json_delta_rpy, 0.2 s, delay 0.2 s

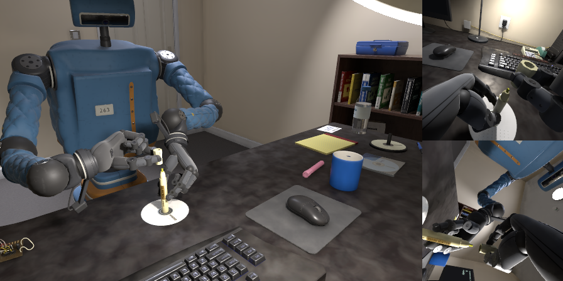R 669 -102 158, 54 84 -8, -79 54 30, 5, tips 17 30 124, 25 58 125, 6 45 63, -13 42 57. L 677 -80 47, 16 -69 -70, -91 -38 16, 4, tips 16 -30 123, 24 -58 125, 6 -44 68, -13 -42 60. Camera 1236 -378 407, -74 58 -33, 62 79 -1

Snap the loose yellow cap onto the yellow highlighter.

{"right": {"position": {"x": 0.0, "y": 0.1, "z": 0.0}, "grip": 0.00}, "left": {"position": {"x": 0.0, "y": 0.1, "z": 0.0}, "grip": 0.00}}
